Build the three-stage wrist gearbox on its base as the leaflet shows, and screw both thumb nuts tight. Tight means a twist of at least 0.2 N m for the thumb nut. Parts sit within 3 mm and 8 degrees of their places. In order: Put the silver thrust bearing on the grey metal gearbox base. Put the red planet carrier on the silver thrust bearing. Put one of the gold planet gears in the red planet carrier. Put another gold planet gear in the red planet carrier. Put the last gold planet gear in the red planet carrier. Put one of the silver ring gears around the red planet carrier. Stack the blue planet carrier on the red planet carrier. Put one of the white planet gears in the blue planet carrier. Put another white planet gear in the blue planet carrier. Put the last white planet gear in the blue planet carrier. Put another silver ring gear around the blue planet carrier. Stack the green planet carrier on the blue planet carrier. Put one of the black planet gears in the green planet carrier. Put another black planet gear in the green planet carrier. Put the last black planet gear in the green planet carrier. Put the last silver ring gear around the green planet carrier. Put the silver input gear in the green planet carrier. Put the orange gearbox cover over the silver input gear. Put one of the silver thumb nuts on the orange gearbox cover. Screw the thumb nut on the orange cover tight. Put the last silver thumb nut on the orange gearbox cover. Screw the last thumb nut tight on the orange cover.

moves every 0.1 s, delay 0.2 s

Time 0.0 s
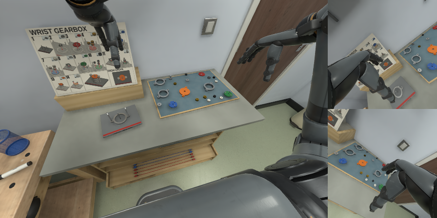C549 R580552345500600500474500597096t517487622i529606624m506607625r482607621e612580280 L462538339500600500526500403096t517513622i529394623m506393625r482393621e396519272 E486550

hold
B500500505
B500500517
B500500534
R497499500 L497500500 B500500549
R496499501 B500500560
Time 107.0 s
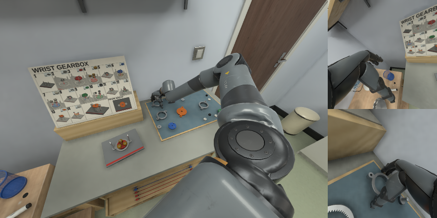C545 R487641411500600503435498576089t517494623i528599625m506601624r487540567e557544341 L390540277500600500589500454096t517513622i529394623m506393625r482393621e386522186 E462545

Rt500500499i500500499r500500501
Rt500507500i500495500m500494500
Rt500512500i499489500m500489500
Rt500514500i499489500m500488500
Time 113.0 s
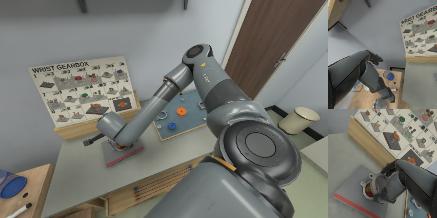C544 R441622325502600496451504587063t516507624i527586625m506587625r487542557e528537343 L390540277500600500589500454096t517513622i529394623m506393625r482393621e386522186 E462545

hold
R500500500
hold
R500502500
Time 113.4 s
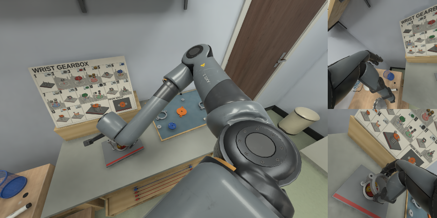C544 R441622325502600496451504587063t516507624i527586625m506587625r487542557e528537343 L390540277500600500589500454096t517513622i529394623m506393625r482393621e386522186 E462545

R500504500e498499500
R500505500
R500504500
R500503500
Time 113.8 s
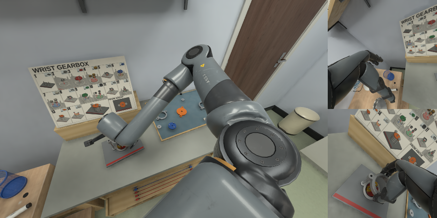C544 R441623325502600496451504587063t516507624i527586625m506587625r487542557e528538343 L390540277500600500589500454096t517513622i529394623m506393625r482393621e386522186 E462545

R499502501
R500501501500501500500
R501500500
R500501499
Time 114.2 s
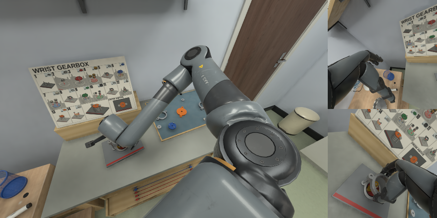C544 R441625325502600496451504587063t516506624i527586625m506587624r487542557e527538343 L390540277500600500589500454096t517513622i529394623m506393625r482393621e386522186 E462545

R500501499500499500500
R499500499500498500500
R499500500
R499502500
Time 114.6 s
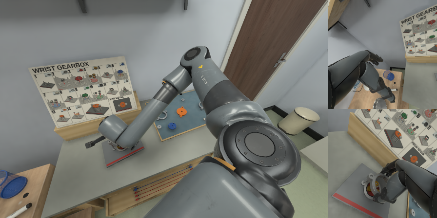C545 R442625325502600497451504587063t516507624i527586625m506587625r487542557e527539342 L390540277500600500589500454096t517513622i529394623m506393625r482393621e386522186 E462545

R499504499
R499506500
R499506500
R499506500
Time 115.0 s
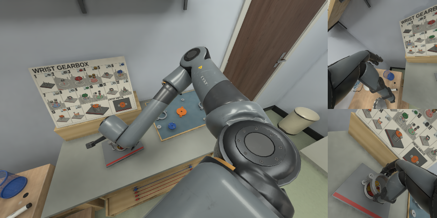C544 R441626325502600497451504587063t516507624i527586625m506587625r487542557e527539343 L390540277500600500589500454096t517513622i529394623m506393625r482393621e386522186 E462545

R499506500
R499506500
R499505500
R499505500
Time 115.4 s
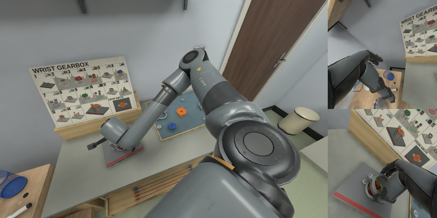C544 R441629325502600497451504587063t517506624i527586625m506587624r487542557e526541343 L390540278500600500589500454096t517513622i529394623m506393625r482393621e386522186 E462545

R499506500
R499506500t501532495r500501499
R499506500
R499505500
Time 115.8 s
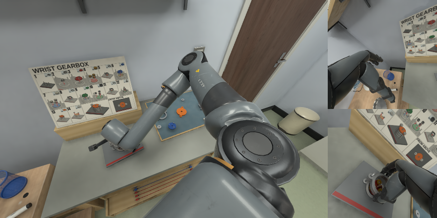C544 R441631325502600497451504587063t517506624i527586625m506587624r487542557e525543343 L390540277500600500589500454096t517513622i529394623m506393625r482393621e386522186 E462545

R499505500e498499500
R499506500
R499506500
R499505500500500500500
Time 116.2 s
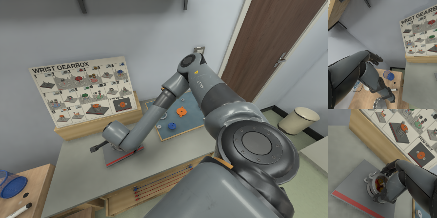C544 R441634325502600497451504587063t516507624i527586625m506587624r486543556e525544343 L390540277500600500589500454096t517513622i529394623m506393625r482393621e386522186 E462545

R499505500
R499506500
R500506500
R500506500
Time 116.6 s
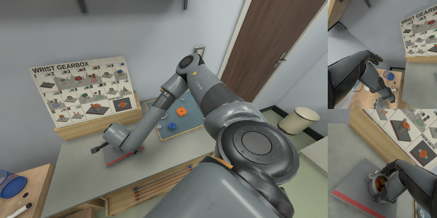C544 R441636325502600497451504587063t516507624i527586625m506587624r486543556e524545343 L390540277500600500589500454096t517513622i529394623m506393625r482393621e386522186 E462545

R499505500
R499503500
hold
hold
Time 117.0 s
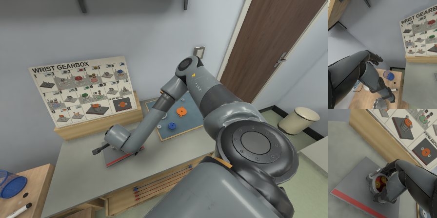C544 R441638325502600497451504587063t516507624i527586625m506587624r486543556e524547343 L390540277500600500589500454096t517513622i529394623m506393625r482393621e386522186 E462545

hold
Rt501516499i500493500m500492499
Rt500501500i500500501m500499500
Rt500499500i500501500m500501500
Rt500499500i500502500m500502500
Rt500499500i500502499m500502500
Rt500498500i500503500m500503500
Rt501492500i501508500m500508500r500498504
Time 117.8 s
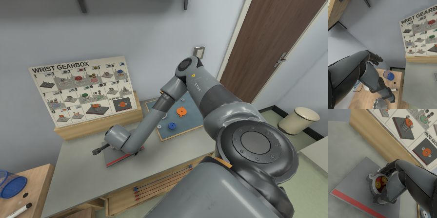C544 R441639325502600497451504587068t516504623i527588625m506589624r486543556e524547343 L390540277500600500589500454096t517513622i529394623m506393625r482393621e386522186 E462545

R501500500t501492500r500497506
Rt501495500m500505500r500498508
Rm500501500
R500494500r500500505
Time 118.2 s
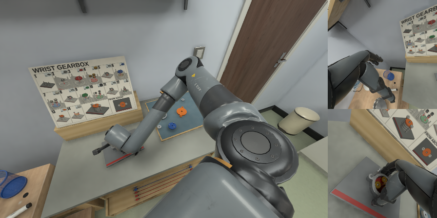C544 R441639325502600497451504587083t516496623i528596625m506596625r487541560e524547343 L390540277500600500589500454096t517513622i529394623m506393625r482393621e386522186 E462545

R500484500t500501500
R500473500
R500464500e507477499
R501462500e509474499
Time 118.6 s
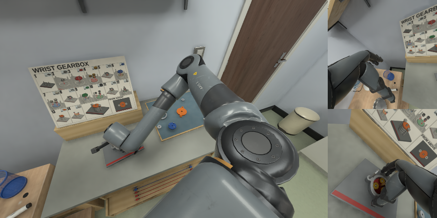C544 R441634325502600497451504587083t517497623i528596625m506597625r487540566e525545343 L390540277500600500589500454096t517513622i529394623m506393625r482393621e386522186 E462545

R501468501500498500500e509479498
R505477506500496500500
R513485513500494500500
R521493521501492500500
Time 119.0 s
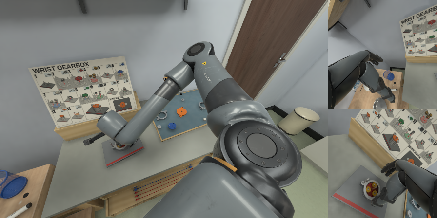C544 R442619326501600497449503586083t517497623i528596625m506597625r487540566e529536343 L390540278500600500589500454096t517513622i529394623m506393625r482393621e386522187 E462545

R529500530501491500500
R533505533500490500500
R535508532501490500500e547498490
R537510529501490501500e545498486
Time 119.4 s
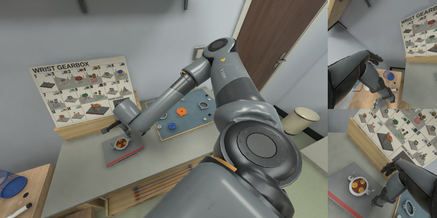C544 R452617336502600498439503579083t517497623i528596625m506597625r487540566e544533342 L390540277500600500589500454096t517513622i529394623m506393625r482393621e386522186 E462545

R539510526501490501500
R542510522501490500500
R545509517500490500500
R546509513500490501500
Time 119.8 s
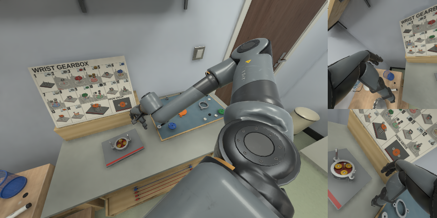C544 R466620348501600500428501570083t517497623i528596625m506597625r487540566e565532336 L390540277500600500589500454096t517513622i529394623m506393625r482393621e386522186 E462545

R546509510501491501500
R547509507501491500500
R547509505500490500500
R545509504500491501500
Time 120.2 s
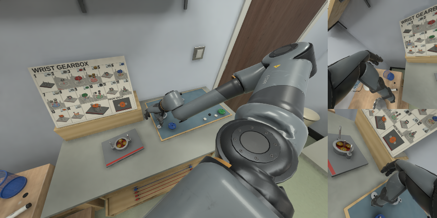C544 R489625354500600501417499556083t517497623i528596625m506597625r487540566e582531325 L390539277500600500589500454096t517513622i529394623m506393625r482393621e386522186 E462545

R542510504500491501500
R534511504501492500500
R522512503501492500500
R511510501500494500500
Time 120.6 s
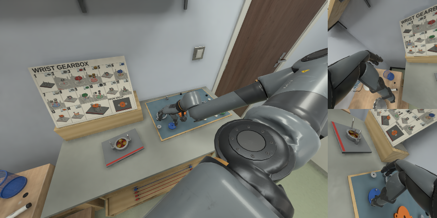C544 R508629356499600502410498544083t517497623i528596625m506597625r487540566e593529313 L390539278500600500589500454096t517513622i529394623m506393625r482393621e386522187 E462545

R504505501
hold
hold
hold
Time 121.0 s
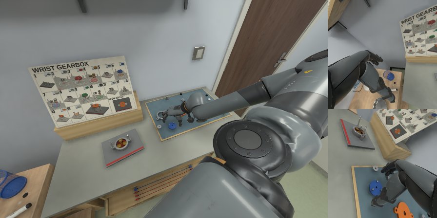C545 R513632357498600503408497538083t517497623i528596625m506597625r487540566e595529311 L390540277500600500589500454096t517513622i529394623m506393625r482393621e386522186 E462545

hold
R500508500t500503500i500497500m500497500
R499517501t500506500i500495500m500495500
R498516501m500495500
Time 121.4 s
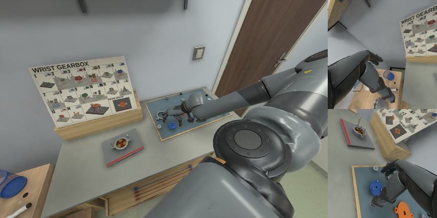C544 R513632357498600503408497538083t517497623i528596625m506597625r487540566e594529311 L390539278500600500589500454096t517513622i529394623m506393625r482393621e386522187 E462545

R501511499500499499500t500505500i500495500m500495500
R502506498500499499500i500499500m500499500
Rt500501500m500499500
Rt500504500i500498500m500498500
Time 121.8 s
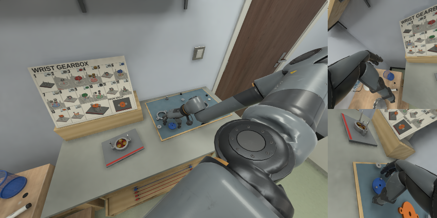C545 R513639357500600502407499537070t517503623i528590625m506591625r487540566e592531315 L390540277500600500589500454096t517513622i529394623m506393625r482393621e386522186 E462545

Rt500512500i500494500m500494499r500500498
Rt500501500i500498500m500498500r500500501
Rr500500501
Rr500500501
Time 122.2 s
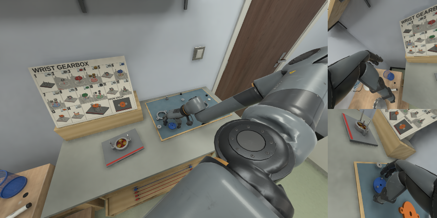C544 R513639357500600502407499537060t517510624i527587625m506587624r487540566e592531316 L390540277500600500589500454096t517513622i529394623m506393625r482393621e386522187 E462545

hold
R501500499
hold
hold
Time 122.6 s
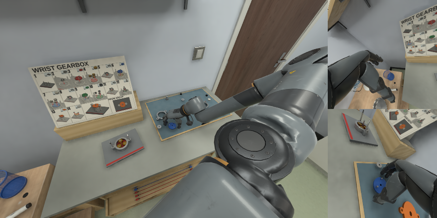C544 R513639357500600502407499537066t517506624i527588625m506588625r487540567e592531316 L390540277500600500589500454096t517513622i529394623m506393625r482393621e386522187 E462545

R500500500500502500500
R500500500500505500500
R499500501500507500500
R500502500501507500500
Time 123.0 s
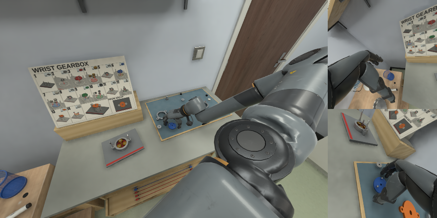C544 R513639357500600502408500539066t517506624i527588625m506588625r487540567e592531315 L390540277500600500589500454096t517513622i529394623m506393625r482393621e386522186 E462545

R500503499501507501500
R500503500500508502500
R500503500500508502500
R499502500500507501500
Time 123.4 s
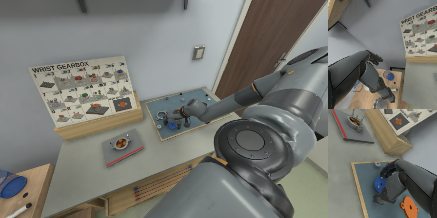C544 R513640357501600502413500549066t517506624i527588625m506588625r487540567e591531316 L390540277500600500589500454096t517513622i529394623m506393625r482393621e386522186 E462545

R499501500500505500500
R500500500500502500500
hold
R500500500
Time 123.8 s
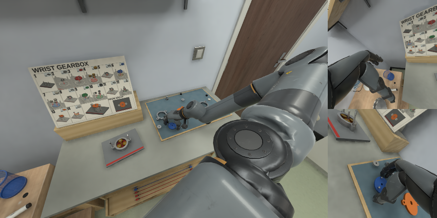C544 R513640357500600502418499557066t517506624i527588625m506588625r487540567e591532317 L390540277500600500589500454096t517513622i529394623m506393625r482393621e386522186 E462545

Rt500503500i500498500m500497500
Rt500509500i499492500m500492500
Rt500513500i499488500m500488500
Rt500512500i499488500m500488500
Rt500510500i499488500m500488500
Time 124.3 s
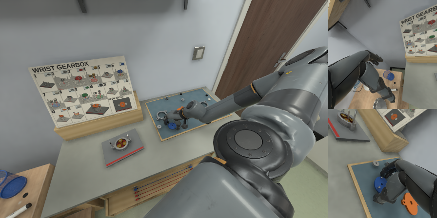C544 R513641357500600502418499557061t517508624i527586625m506586625r487540567e591532317 L390540277500600500589500454096t517513622i529394623m506393625r482393621e386522186 E462545

Rt500497500i499491500m500501500
Rt501508499i500497499m500496498r500500499
Rt502520496i500495498m500493497r500500497
Rt503530493i499492497m500488496
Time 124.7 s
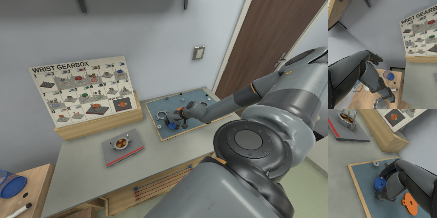C544 R513640357500600502417499556044t517515624i526574625m506576625r487540567e591532317 L390540277500600500589500454096t517513622i529394623m506393625r482393621e386522186 E462545

Rt502526494i499490498r500500497
Rt502526494i499487498m500485497r500500497
Rm500485496r500500497
Rr500500497
